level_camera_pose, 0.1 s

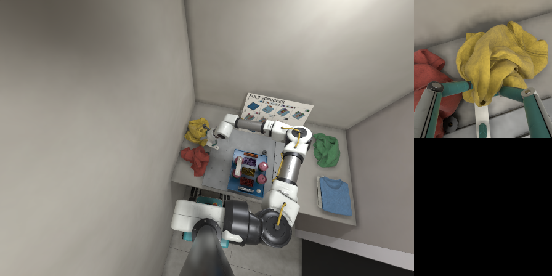R -31 1061 473, -42 87 26, 83 24 51, 60, tips 0 -5 199, -12 6 189, -79 45 200. Base. Camera 1918, 0 91 40, 100 0 0
R492765368458587526583524551060t500500500i500500500m500500500 B500500500

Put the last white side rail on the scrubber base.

R491767369454584529581527552045t500510495i501488498m509494504
